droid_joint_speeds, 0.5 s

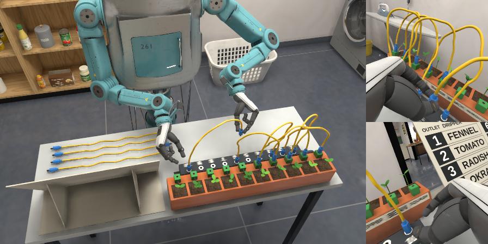R joints 19 4 -51 95 -43 -64 129, 519 6 69, 64 52 -57, 65 -76 4, 12, tips 15 27 125, 15 66 125, 7 43 73. L joints 17 53 -41 129 -12 -69 138, 491 250 136, 66 -45 -61, -56 -83 -1, 3, tips 14 -33 124, 16 -57 125, 7 -45 62. Torso joints 332. Base. Camera 1203 -108 987, -68 13 -72, 20 98 -1

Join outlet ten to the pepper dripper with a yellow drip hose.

[-0.17, 0.54, 0.05, 0.67, 0.31, -0.20, -0.37, 0.88, 0.000, 0.000, 0.000, 0.000, 0.000, 0.000, 0.000, 0.002, 0.002, 0.00, 0.00, 0.00, 0.00, 0.00, 0.00, 0.00, 1.00, 0.000, 0.000, 0.000, 0.000, 0.000, 0.000, 0.000, 0.000, 0.000, 0.000, 0.000, 0.000, 0.000]
